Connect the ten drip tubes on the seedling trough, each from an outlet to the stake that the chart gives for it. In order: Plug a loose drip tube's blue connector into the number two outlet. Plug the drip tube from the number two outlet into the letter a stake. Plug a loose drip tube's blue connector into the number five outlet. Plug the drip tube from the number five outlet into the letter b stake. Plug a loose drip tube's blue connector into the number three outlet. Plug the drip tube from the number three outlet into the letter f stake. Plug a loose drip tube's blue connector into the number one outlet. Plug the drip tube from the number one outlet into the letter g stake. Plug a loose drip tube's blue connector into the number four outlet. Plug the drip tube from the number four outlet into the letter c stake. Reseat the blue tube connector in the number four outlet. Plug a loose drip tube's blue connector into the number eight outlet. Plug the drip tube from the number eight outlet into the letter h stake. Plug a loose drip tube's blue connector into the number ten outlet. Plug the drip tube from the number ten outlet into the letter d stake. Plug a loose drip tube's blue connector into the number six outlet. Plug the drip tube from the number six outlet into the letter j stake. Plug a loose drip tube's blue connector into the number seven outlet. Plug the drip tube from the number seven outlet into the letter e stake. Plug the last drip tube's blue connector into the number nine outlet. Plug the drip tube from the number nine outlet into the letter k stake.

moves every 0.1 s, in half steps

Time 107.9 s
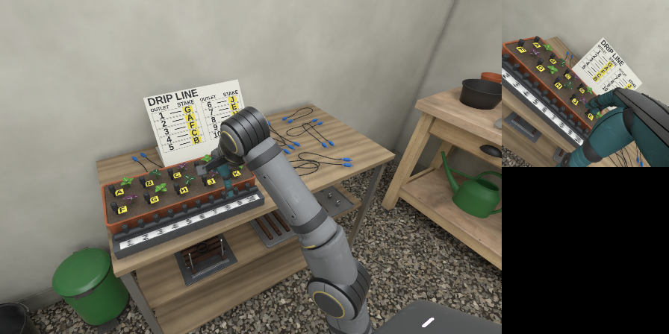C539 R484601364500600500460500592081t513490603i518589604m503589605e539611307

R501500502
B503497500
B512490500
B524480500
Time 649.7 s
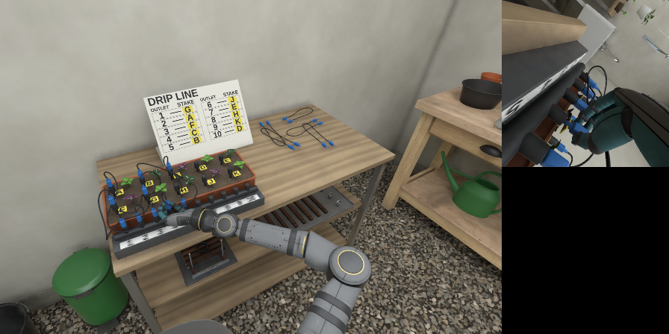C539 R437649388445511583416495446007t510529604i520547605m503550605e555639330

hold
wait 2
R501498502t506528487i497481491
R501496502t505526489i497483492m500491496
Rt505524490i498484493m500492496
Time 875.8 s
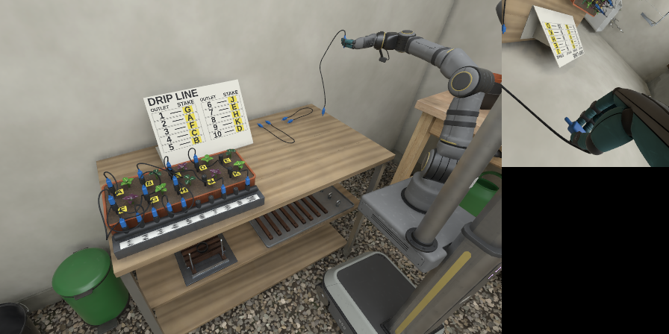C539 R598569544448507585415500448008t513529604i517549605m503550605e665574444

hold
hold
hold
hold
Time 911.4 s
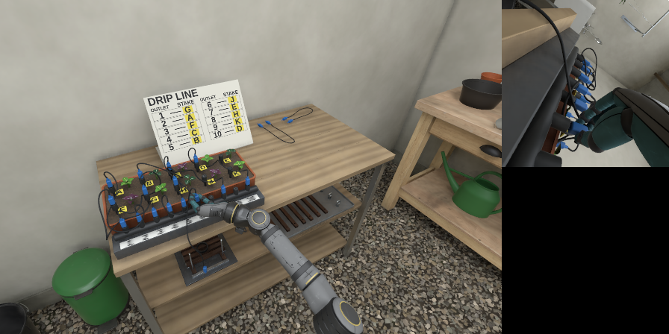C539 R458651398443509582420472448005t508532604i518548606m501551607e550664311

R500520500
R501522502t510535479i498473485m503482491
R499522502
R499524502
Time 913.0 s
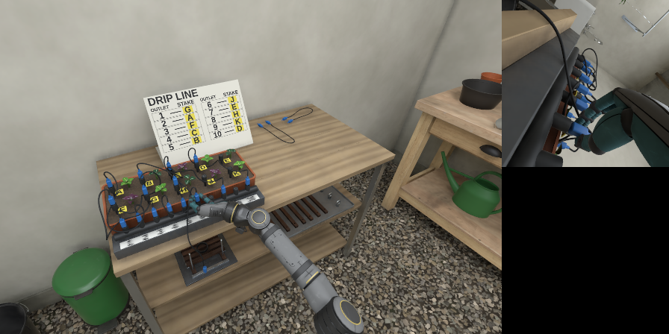C539 R458651399444510582419472448010t505529604i518550606m509553607e550664312

Rm500499500
Rt501499500
Rt503495500i500506500m498503499
Rt505495501m497502499
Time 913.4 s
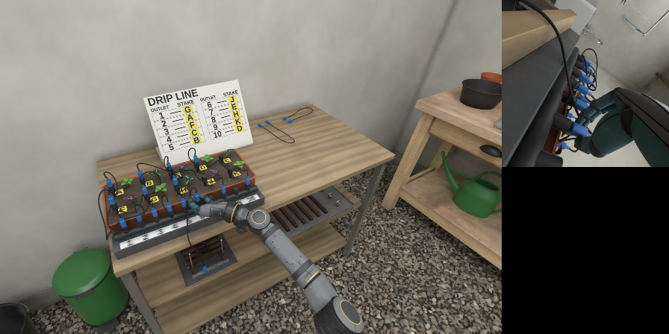C539 R458651399443510582419472448013t506527603i519551605m509555607e550664312

Rt505496501i499505501m497501499
Rt504498501m497500499
Ri499500500
Rt502500500m498500499
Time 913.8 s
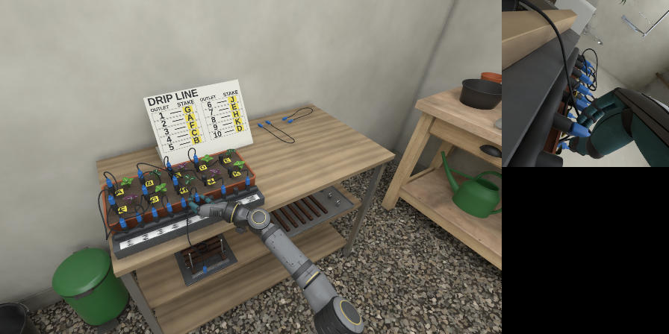C539 R458651399443510582419472448020t512523605i518556605m505556606e550664312

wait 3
R500498500
R501494502
R501490502
R500484500
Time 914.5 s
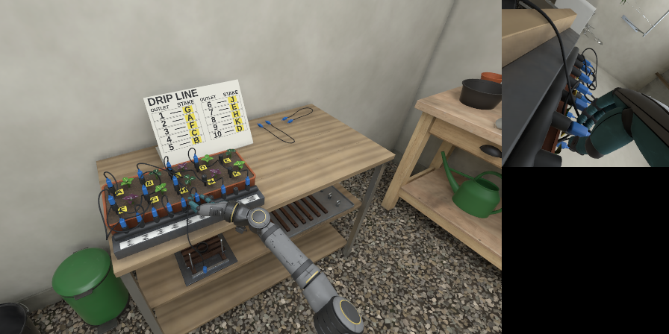C539 R458651399443510582419472448020t513523604i518555605m504556605e550663312

R500482500
R502480499
R502480499
R502480499
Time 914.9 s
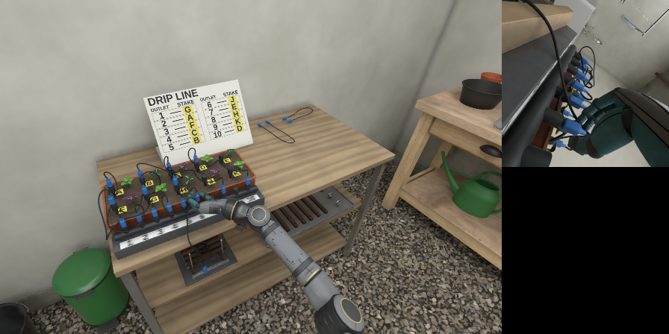C539 R458648399443511582419472448020t513523604i518555605m504556605e550662312

R500482500502502501500
R500484500
hold
R502494499500500500500
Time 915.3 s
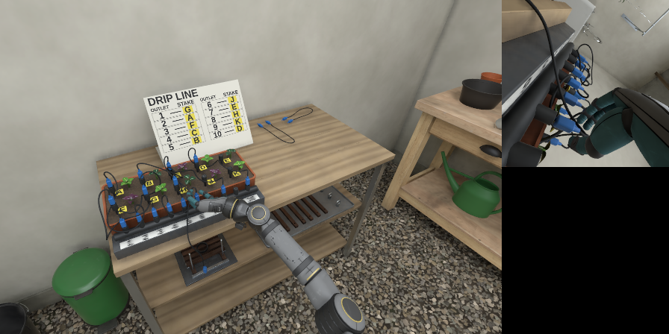C539 R457646399444509582419472448020t513523604i518555605m504556605e551661312

hold
hold
hold
R501500502t500502500i500498500m500497500
Rt500505500i500495500m500495500
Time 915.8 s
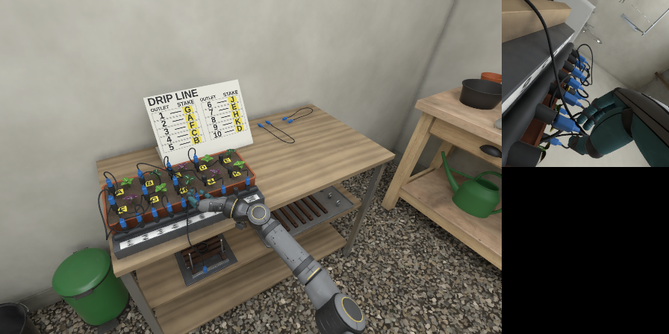C539 R458646399444510582419472448018t513524604i518554605m504554605e551661312

R499498502
R501498502t500504500i500495500m500495500
Rt500504500i500495500m500495500
Rt500504500i500495500m500495500
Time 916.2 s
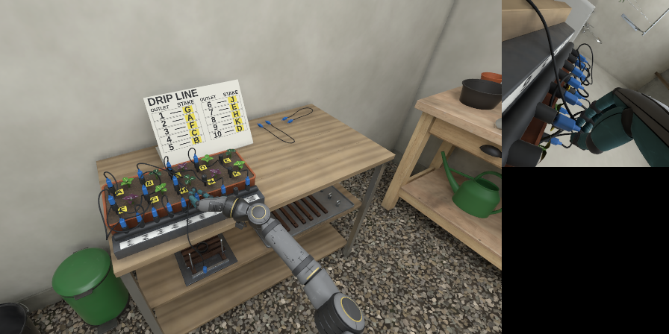C539 R458646399444510582419472448006t513529604i518548605m504548605e550660312

Rt500504500i500495500m500495500
Rt500504500i500494500m500495500
Rt500499500i500499500m500494500
Ri500500499m500494499
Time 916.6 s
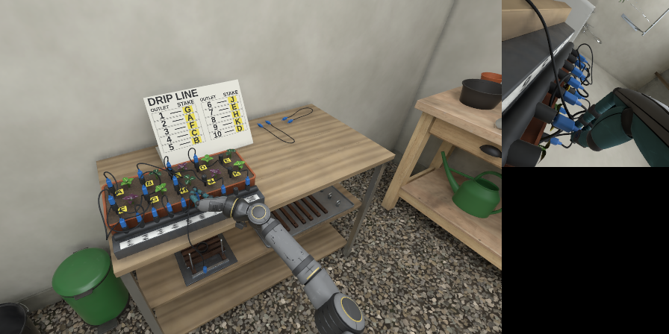C539 R458645399444510582419472448002t512529605i518545606m504544606e550660312

Ri500500499m500493499
Rt501513496i499490496m500496497
Rt502523491i499484493m500494495
Rt504531486i498480490m501492494
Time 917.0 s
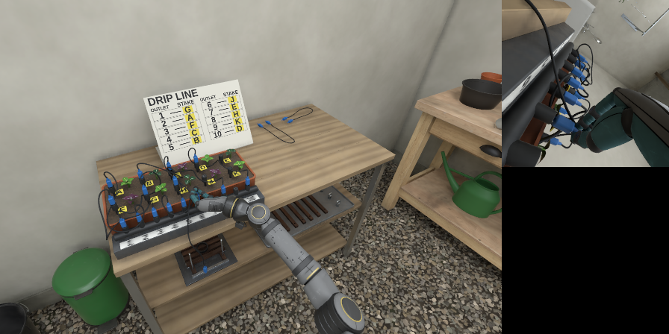C539 R458645399444510582419472448000t512530605i516542606m503542605e550660312

hold
Rt504528487
hold
hold
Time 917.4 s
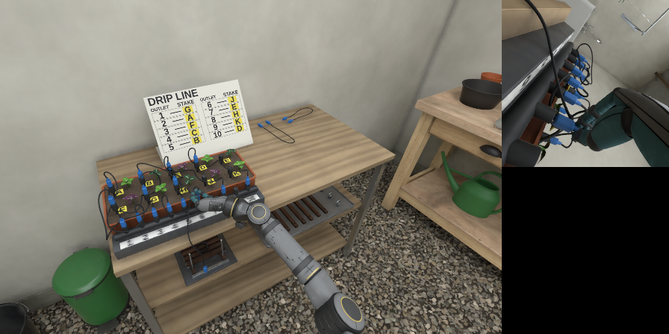C539 R458645399444510582419472448000t512532604i518542606m507541605e550660312

hold
hold
R500502500t505531483i497478488m497491495
R500506500t505532482i497477487
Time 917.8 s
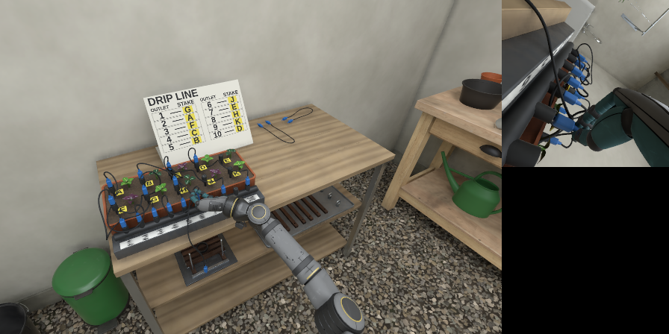C539 R458645399444510582419472448000t512532604i518542606m507541604e550660312

R500508500
R501510502
R501512502
R501516502
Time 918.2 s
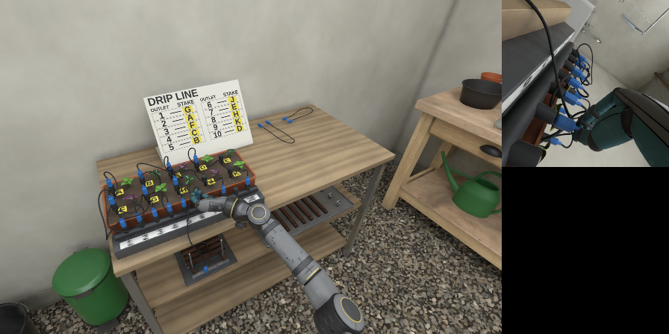C539 R458646399444509582419472448000t512533604i518542606m507541604e550661312

R501518502
R501520502
R501520502
R501520502
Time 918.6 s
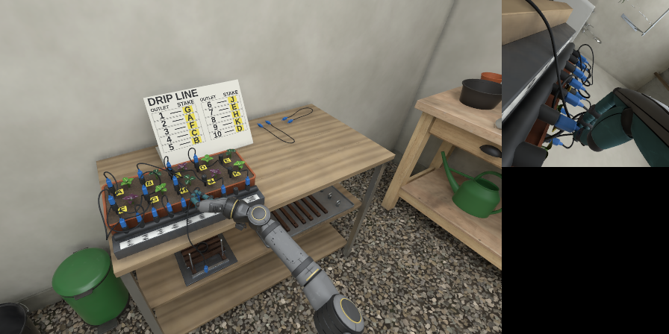C539 R458647399444509582419472448000t511533604i518543606m506540604e550661312

R501522502
R501524502
R501526504
hold
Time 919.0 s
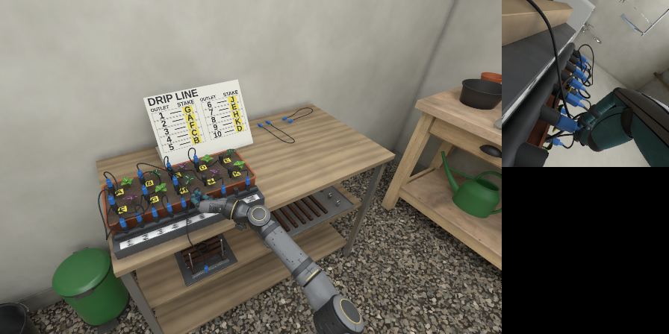C539 R458647399444508582419472448000t511534604i518543606m506541604e550662312

hold
hold
R501514504
R503504503
R502498501
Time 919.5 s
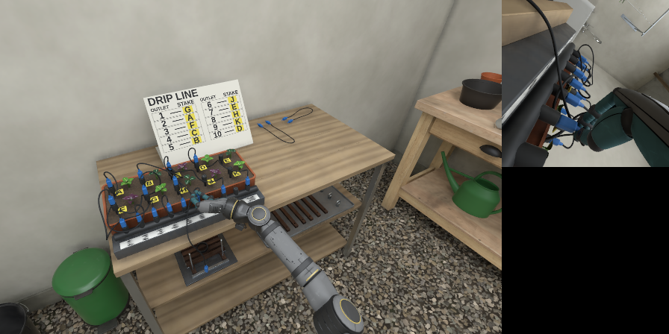C539 R458647399444509582419472448000t511534604i518543606m506541604e550662312

R502494501
R502494501
R502494501
hold
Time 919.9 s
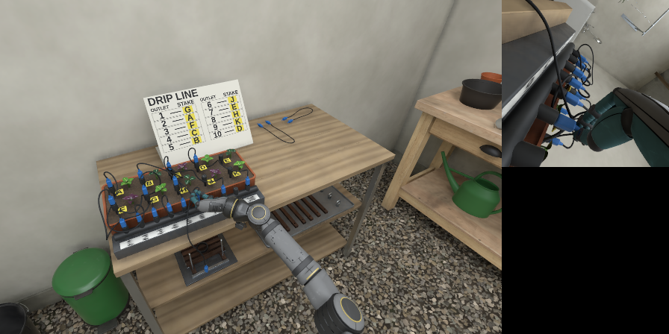C539 R458646399444510582419472448000t511534604i518542606m507541604e550661312

hold
hold
R502494499
R502492499
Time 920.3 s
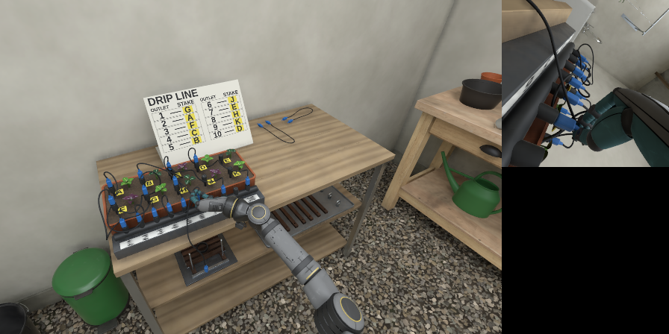C539 R458646399444510582419472448000t512533604i518542605m507541604e550661312

hold
hold
hold
hold
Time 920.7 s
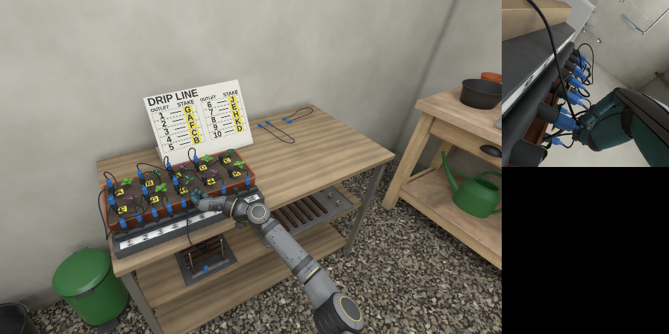C539 R457646399444510582419472448000t512533604i518542605m507541604e550660312

hold
R504496499t504528485i497480489
R504498499t502518493i499490495m498496498
Rt501499499i500508500m497507500
Rt500490501i500515501m498513501
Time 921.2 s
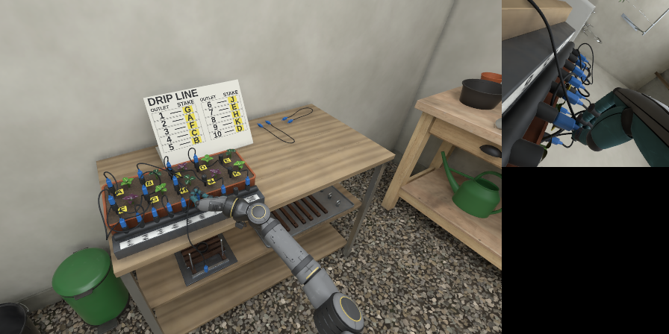C539 R458646399444510582419472448000t514533604i520543605m505542604e550660312

Rt499487500i497517500m498516501
Rt499487501i498511500m498515501
Rt500495500i499503499m498511500
Rt500499500i500499500m498508501
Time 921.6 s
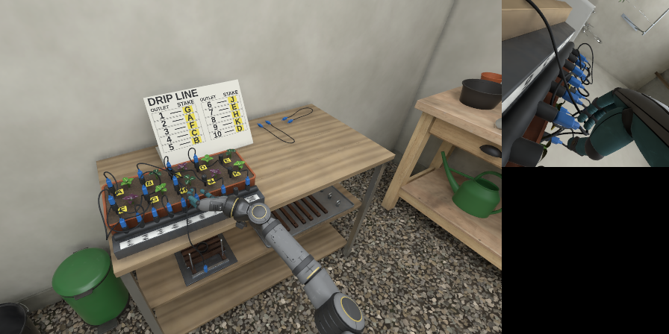C539 R458646399444510582419472448024t513521604i517558605m503557604e550660312

Rt500502500
Ri500499500
Rm500503501
Rm500502502
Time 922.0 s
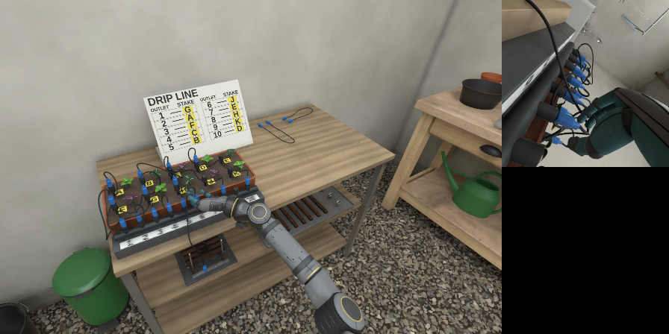C539 R458646399444510582419472448023t513522604i518556605m502559604e550660312

Rm500501502
hold
Rm500501501
hold
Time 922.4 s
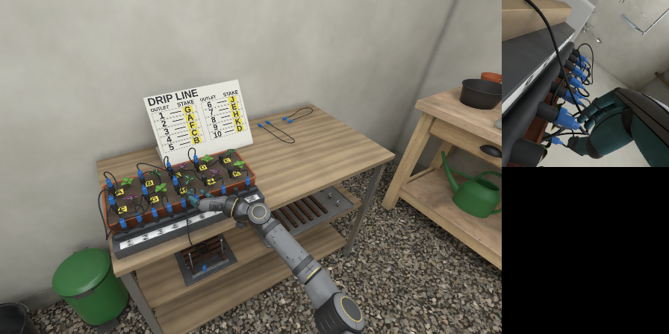C539 R458646399444510582419472448022t513523604i518556605m503558606e550660312

Rm501501501
hold
hold
R509498489m500501500
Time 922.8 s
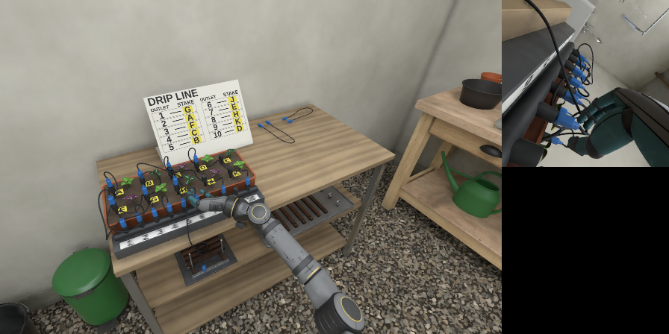C539 R458646399444510582419472448021t513522604i518556605m504557606e550660312

R517498474
R530498454
R539496434501500496500t500498500i500502500
R538496410502502485500
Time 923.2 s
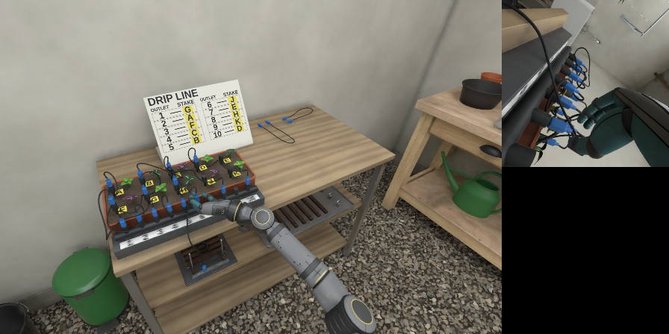C539 R461645394444510582419473448022t513522604i518557605m504558606e558662311

R531498391503504474500t500497500i500503500m500502499
R518504378502504464500t500497500
R510518378500506458500i500502500
R504542393498506459500t500498500i500502500m500502500
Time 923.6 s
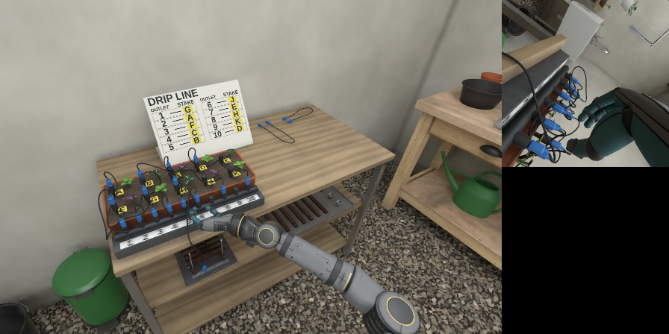C539 R465645377448516584415486450028t513519604i518559605m504560605e576646307

R501570412496506464500
R500594442494504473500
R498608465491502482500
R497616482490500488500
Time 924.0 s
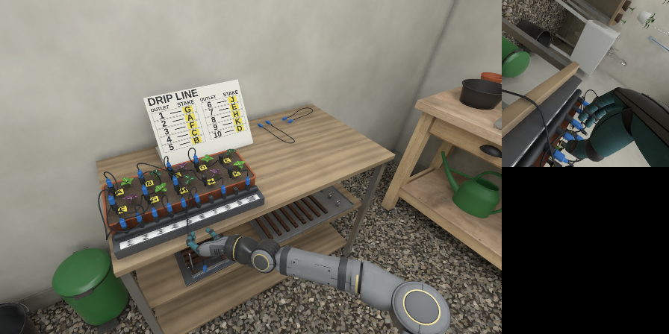C539 R465657366454526585412499452030t512518604i518561605m503561605e576626303

R497620490490500493500
R496622493490500495500
R496622493490500495500
R495616491490500495500
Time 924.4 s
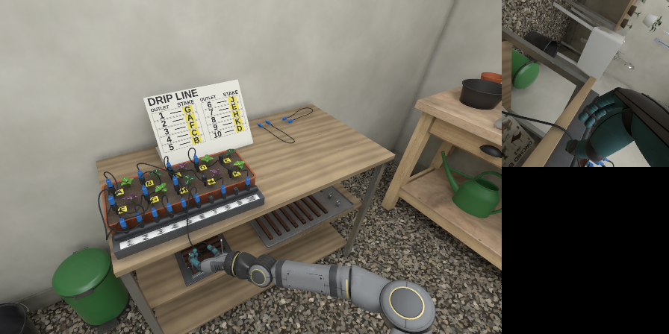C539 R464675365455532583412500452030t512518604i518561605m503561605e574633306

R497608490492500494500
R498588492493500496500
R499570496
R499544498
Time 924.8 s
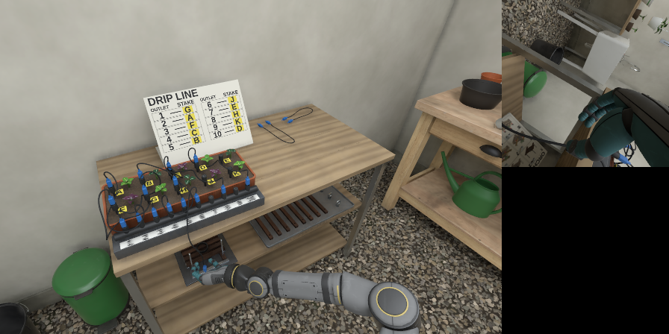C539 R464690363455536582412500452030t512518604i518561605m503561605e573640308

R500524500498500499500
hold
hold
hold
hold
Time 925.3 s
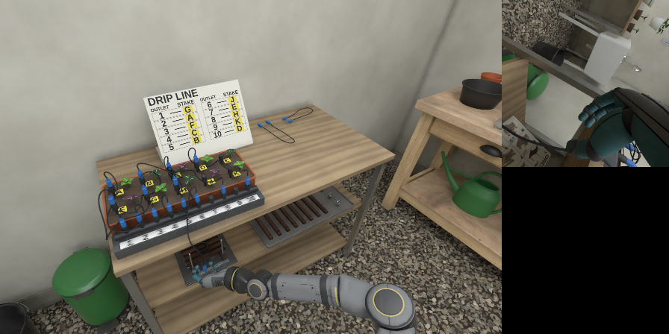C539 R464693363456537582412500452030t512518604i518561605m503561605e572642308

R500504500
R500516500e502520499
R500536500e502540499
R500554500e502558499
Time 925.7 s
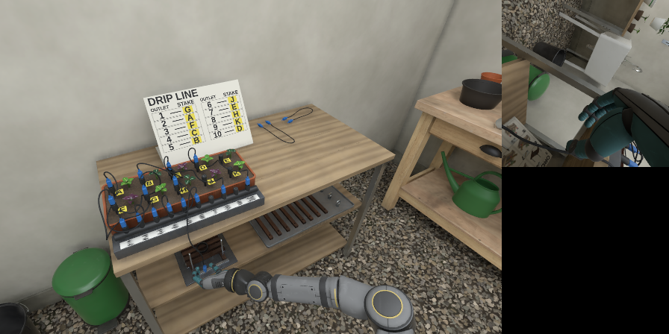C539 R463696363456537582412500452030t512518604i518561605m503561605e572644309

R502568499e502570499
R502574499e500574500
R502570501e500572500
R501558502e500560500
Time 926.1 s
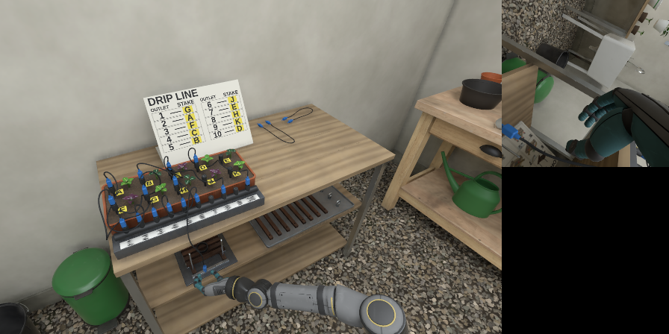C539 R464707363456537582412500452030t512518604i518561605m503561605e572655309

R500538500e500542500
R500520500
Re498510501
hold
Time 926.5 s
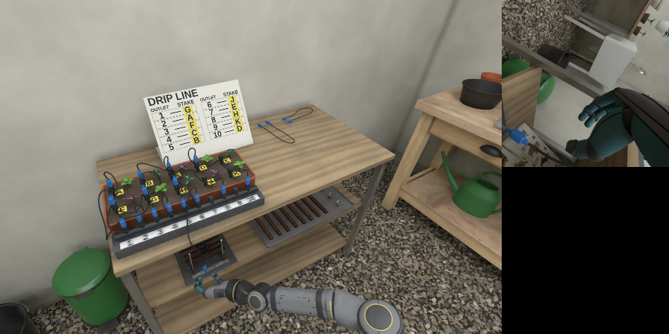C539 R464711363456537582412500452030t512518604i518561605m503561605e573660308

hold
hold
hold
R496504501500504500500t500499500
R493510504499510498500t500498500i500501500m500501500
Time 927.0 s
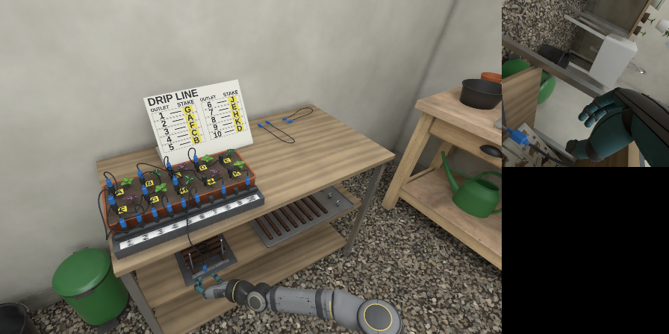C539 R464711363456537582412500453030t512518604i518561605m503561605e572659308

R486518508499518498500
R482524511499526498500t500498500i500502500m500502500
R478530517501534498500
R477532521501540496500t500498500i500502500m500502500
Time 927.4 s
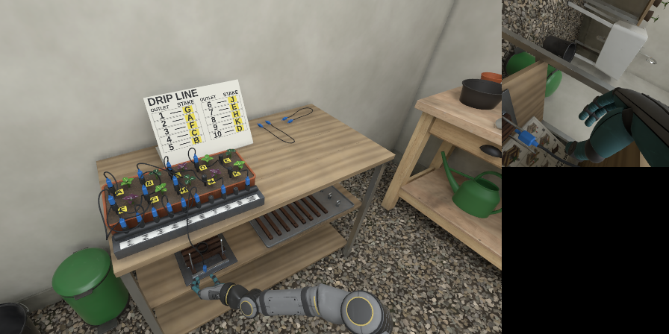C539 R461715365467538586407500464034t512516604i518563605m503563605e563652310

R476534524501542496500
R476536524501544496500t500498500i500502500m500502500
R474540526501544496500m500502500
R478544531501542496500
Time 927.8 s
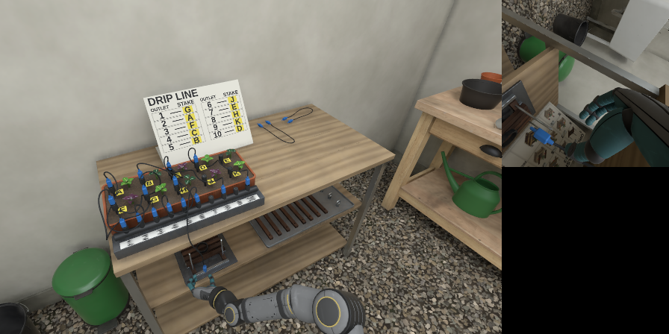C539 R458721369488538592401502486038t512514604i518565605m503565605e547648310

R483548540501532496500
R490550545501522498500
R496546543499512498500
R500536535
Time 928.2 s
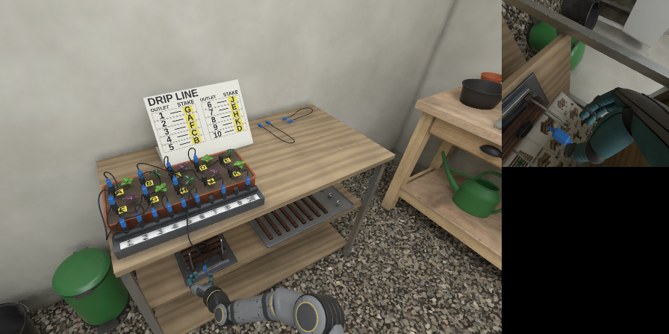C539 R456728376499538593400504498039t512514604i518565605m503566605e537653311

R501522525
hold
hold
hold
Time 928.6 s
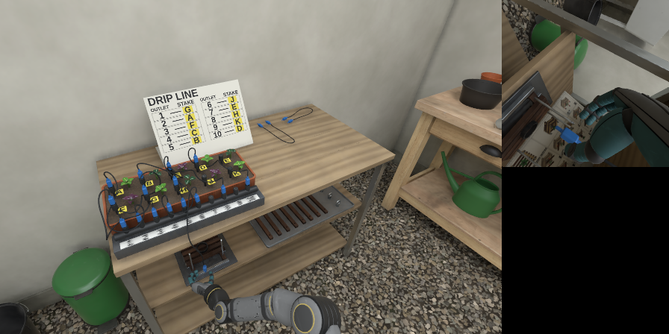C539 R457730378500538592400504498039t512514604i518565605m503566605e536656311

hold
R499500504500502500500t501501500
R498500509498506499500t501503500i500497500m500497500
R498502515498510499500i500498500m500499500
R497502520495514497500t501508499i500495500m500498500
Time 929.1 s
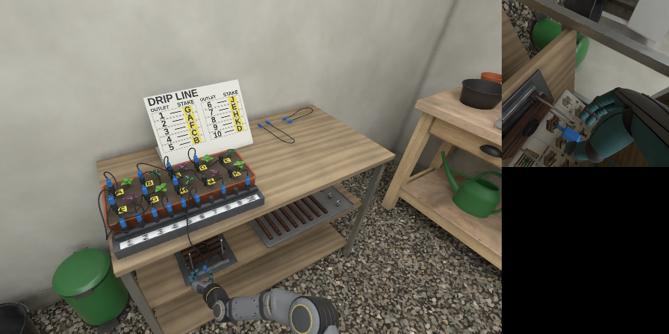C539 R456730379503539592400504501035t513516604i518563605m503564605e535656311

R498504523495516497500t500504500m500496500
R498504523495516497500i500498500m500498500
R500504521495514497500t500506499i500495499m500496499
R499504517496510499500t500501500i500498500m500497500
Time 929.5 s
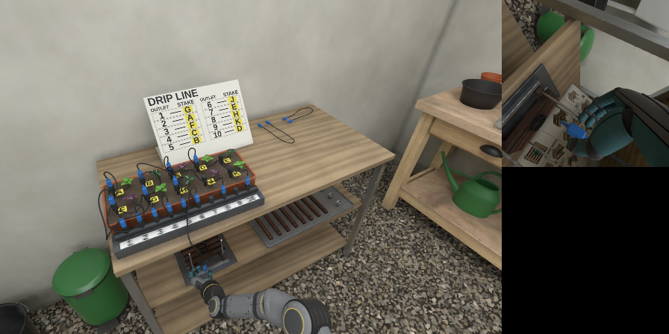C539 R456731383511541590401506509025t513522604i518558605m503560605e531657310

R499502511498508499500t500504500i500497500m500498500
Rt499498501i500500501
Rt500502500i500498500m500499500
Rt500498500i500501500
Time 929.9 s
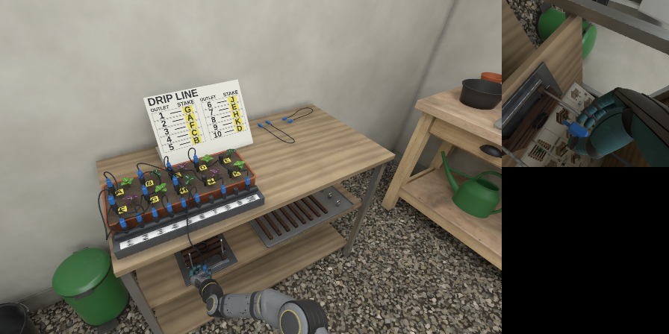C539 R456731384513542590401507511023t513522605i518557605m503559605e529658309

hold
hold
Rt500504500i500495500m500496500
Ri500495500
Ri500495500m500496500
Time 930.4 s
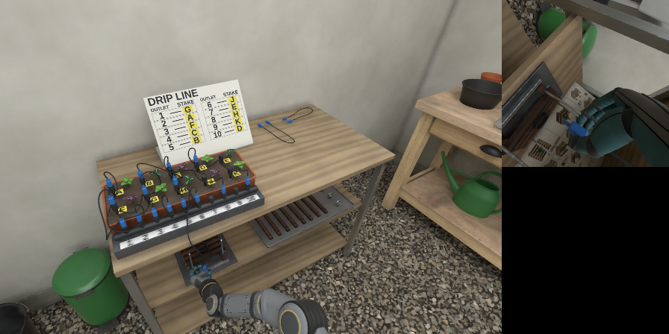C539 R456731384513542590401507512017t513525604i518554605m504555605e529658309

Rt500504500i500495500m500496500
Rt500504500i500495500m500496500
Ri500495500m500496500
Rt500499500i500499500m500496500
